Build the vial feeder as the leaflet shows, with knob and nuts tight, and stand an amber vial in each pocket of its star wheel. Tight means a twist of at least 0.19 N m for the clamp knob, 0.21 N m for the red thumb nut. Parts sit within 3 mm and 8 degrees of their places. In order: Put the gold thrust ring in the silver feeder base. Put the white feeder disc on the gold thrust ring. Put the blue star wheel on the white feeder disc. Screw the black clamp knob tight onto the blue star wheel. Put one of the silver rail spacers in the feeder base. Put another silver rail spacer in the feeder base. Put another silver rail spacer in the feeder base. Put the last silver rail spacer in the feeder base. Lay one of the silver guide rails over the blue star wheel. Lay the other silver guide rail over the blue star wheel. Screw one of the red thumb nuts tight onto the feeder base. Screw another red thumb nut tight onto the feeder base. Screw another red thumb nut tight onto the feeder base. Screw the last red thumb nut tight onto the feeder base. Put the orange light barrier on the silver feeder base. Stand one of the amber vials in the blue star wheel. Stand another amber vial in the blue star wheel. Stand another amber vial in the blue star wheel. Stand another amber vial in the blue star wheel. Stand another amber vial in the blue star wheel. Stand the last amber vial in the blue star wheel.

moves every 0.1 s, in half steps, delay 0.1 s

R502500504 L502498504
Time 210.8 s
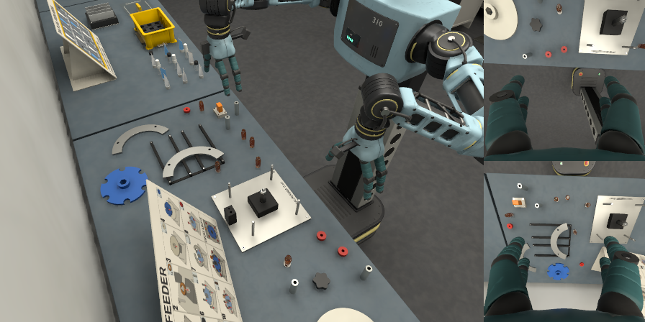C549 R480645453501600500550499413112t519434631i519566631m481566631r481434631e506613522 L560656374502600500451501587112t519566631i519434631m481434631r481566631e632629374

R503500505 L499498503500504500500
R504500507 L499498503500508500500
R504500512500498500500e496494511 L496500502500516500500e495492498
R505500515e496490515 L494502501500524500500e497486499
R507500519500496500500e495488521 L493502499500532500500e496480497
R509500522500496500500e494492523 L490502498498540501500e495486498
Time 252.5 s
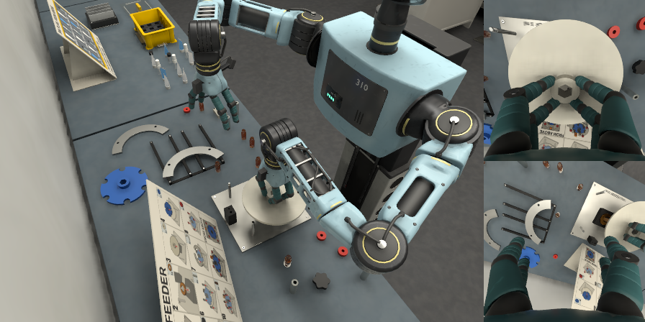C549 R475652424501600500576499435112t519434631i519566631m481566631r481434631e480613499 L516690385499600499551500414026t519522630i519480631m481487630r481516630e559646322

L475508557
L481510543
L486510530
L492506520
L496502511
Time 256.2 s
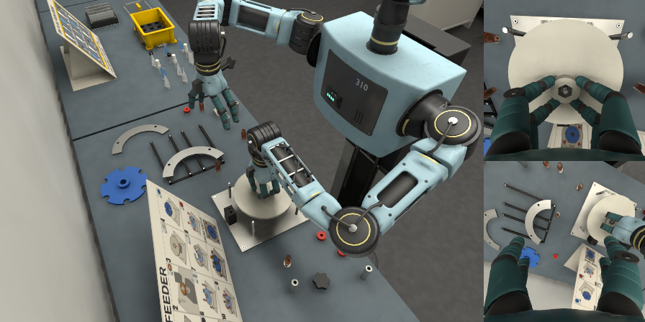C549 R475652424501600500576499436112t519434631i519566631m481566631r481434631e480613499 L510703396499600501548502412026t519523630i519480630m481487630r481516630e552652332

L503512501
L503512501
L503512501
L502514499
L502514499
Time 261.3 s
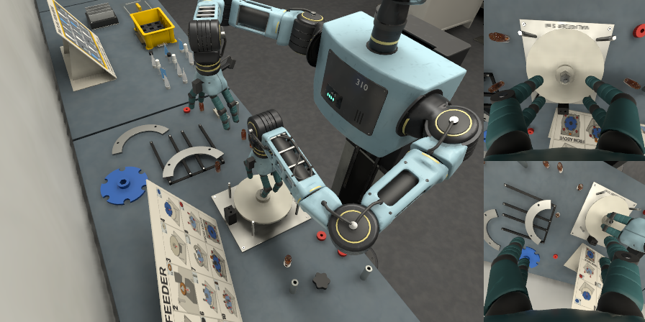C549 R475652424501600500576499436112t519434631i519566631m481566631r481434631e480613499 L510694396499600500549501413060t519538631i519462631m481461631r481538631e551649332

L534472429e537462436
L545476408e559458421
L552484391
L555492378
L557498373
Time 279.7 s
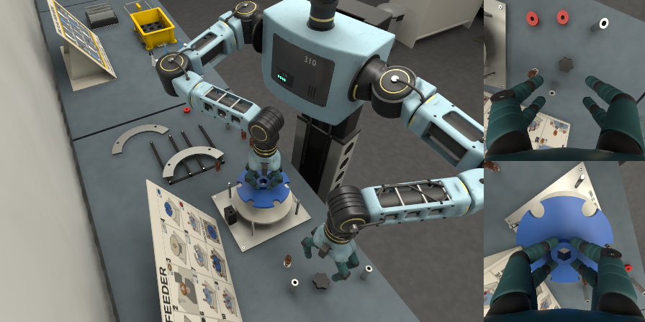C549 R510693394501600501600499496014t519485630i519516630m481516630r481483630e451634445 L545690334498600499569501428060t519538631i519462631m481462631r481538631e619626348

R503512505i502481491m502480491r502522490
R503514505i502481491m502480491r502521490
R503514505i502481491m502480491r502521490
R502516504i502481491m502480491r502521490
R502516504i502481491m502480491r502521490
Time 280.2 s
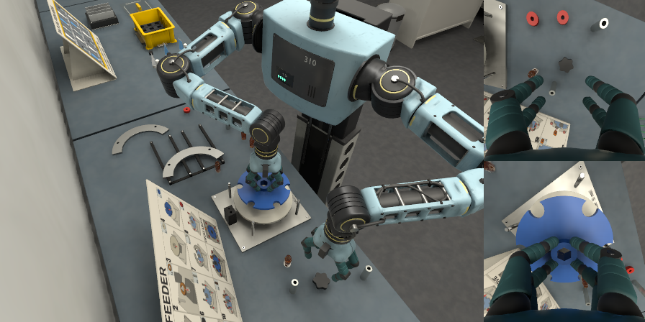C549 R510696395500600501600500495014t519485630i519516630m481516630r481483630e451635445 L545690334498600499569501428060t519538631i519462631m481462631r481538631e619626348

R499516503i502481491m502480491r502521490
R500514504i502481491m502480491r502521490
R497514504i503481491m503480491r502521490
R497514504i503481491m503480491r503521490
R499514503i503481491m503480491r503521490
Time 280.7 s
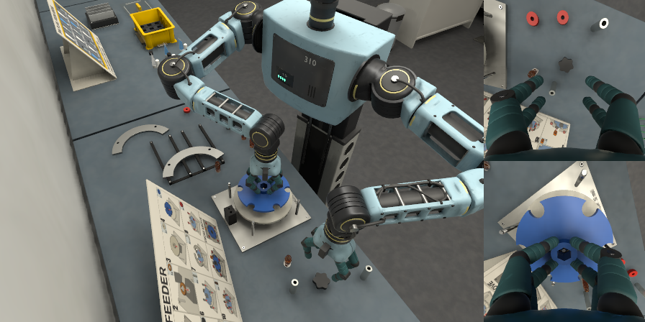C549 R510699395500600501600500495014t519485630i519516630m481516630r481483630e452636445 L545690334498600499569501428060t519538631i519462631m481462631r481538631e619626348

R500514504i503481491m503480491r503521490
R502514504i503481491m503480491r503521490
R500514504t498510496i503481491m503480491r503521490
R500514504i503481491m503480491r503522490
R500514504i503481491m503480491r503522490
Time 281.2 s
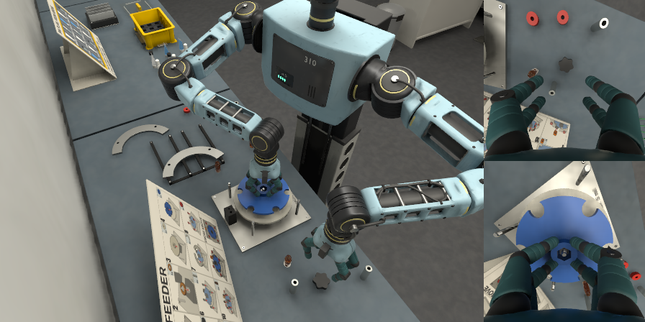C549 R510702395500600501600500495014t519485630i519515630m481516630r481483630e452638445 L545690334498600499569501428060t519538631i519462631m481462631r481538631e619626348

R502512504i503481491m503480491r503522490
R502510504i503481491m503480491r503522490
R500506504i503481491m503480491r503522490
R500498504i503481492m503480491r503522490
Ri503481492m503480491r503522490
Ri503481492m503480491r503522490
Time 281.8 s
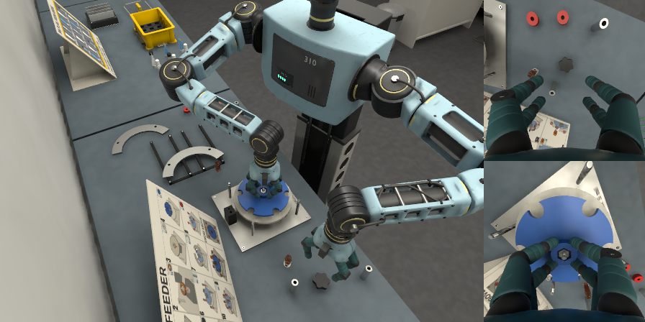C549 R510704395500600501600500495014t519485630i519515630m481516630r481483630e452639445 L545690334498600499569501428060t519538631i519462631m481462631r481538631e619626348

Ri503481491m503480491r503522490
Ri503481491m503480491r503522490
Ri503481491m503480491r503522490
Rt499509497i502484493m502483493r502519492
Rt500504499i501493498m501493498r501508498
Rt500499500i500501500m500501500r500499500
Rt500497500i500503500m500503500r500497500
Rt499495500i500504500m500504500r500496500
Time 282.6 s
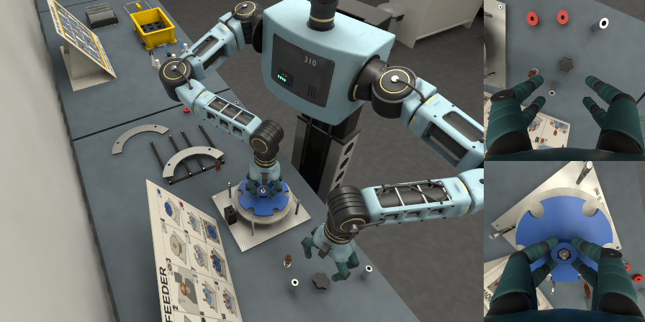C549 R510704395500600501600500495017t519484630i519517630m481518631r481481631e452639445 L545690334498600499569501428060t519538631i519462631m481462631r481538631e619626348

Rt499484500i500515500m500514500r500486500
R499500503t499470500i500529500m500528499r500473499
Rt500477500i500523500m500523499r500477499
Rt500488500i500514500m500514500r500487500
Rm500504500r500497500
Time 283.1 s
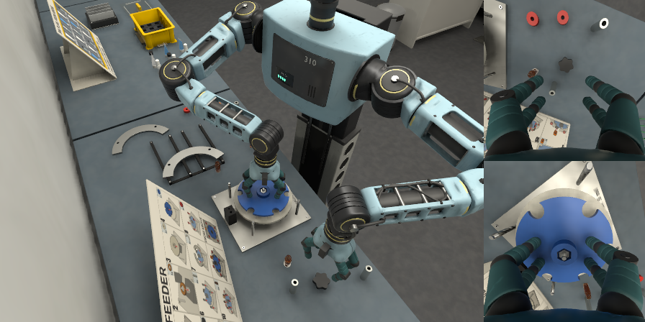C549 R510704395500600501600500495068t518457631i519541631m481542630r481458631e452639445 L545690334498600499569501428060t519538631i519462631m481462631r481538631e619626348

Rm500500501
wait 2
R501490502
R503476501
R502456504
R498440505
R485432523502498499500
